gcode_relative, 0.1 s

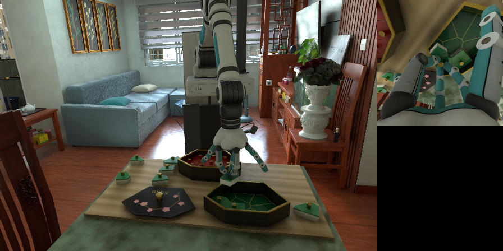R 637 43 124, -1 0 -100, 93 -37 -1, 11, tips 0 -13 146, 102 -33 138, 9 12 147, -8 11 147, -102 -33 139. Base. Camera 1360 -49 514, -95 -5 -31, -3 100 -5

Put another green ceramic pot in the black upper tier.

G91 G1 X0.0 Y0.0 Z0.0 A0.0 B0.0 C0.0 S0.0
